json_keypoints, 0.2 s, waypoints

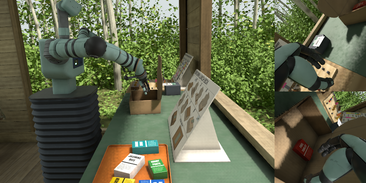R 505 -87 120, 26 -3 -96, 12 99 0, 55, tips 13 6 105, 17 73 106, 3 73 105. L 331 438 177, 16 -7 -98, -89 42 -17, 32, tips 13 -17 105, 17 -62 106, 4 -62 105. Base. Camera 556 -1359 434, -8 97 -24, 100 7 -6
{"right": {"points": [473.8, -83.5, 235.7, 500.7, -124.3, 119.9, 509.8, -49.9, 120.0], "thumb": [12.8, 5.5, 104.6], "index": [17.3, 72.9, 105.5], "middle": [3.3, 73.2, 105.5]}, "left": {"points": [312.6, 447.1, 294.8, 308.1, 448.9, 172.1, 354.5, 427.2, 181.1], "thumb": [12.7, -17.1, 104.6], "index": [17.4, -61.6, 105.6], "middle": [3.7, -61.7, 105.1]}, "base": [0.0, 0.0, 0.000]}

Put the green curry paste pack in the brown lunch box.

{"right": {"points": [469.6, -132.9, 237.4, 490.7, -177.2, 121.5, 509.6, -104.1, 121.6], "thumb": [12.8, 5.6, 104.6], "index": [17.3, 72.3, 105.5], "middle": [3.3, 72.6, 105.5]}, "left": {"points": [312.5, 447.2, 294.7, 308.0, 449.2, 172.1, 354.4, 427.5, 181.0], "thumb": [12.4, -18.1, 104.4], "index": [17.5, -61.6, 105.6], "middle": [3.7, -61.9, 105.8]}, "base": [0.0, 0.1, 0.000]}
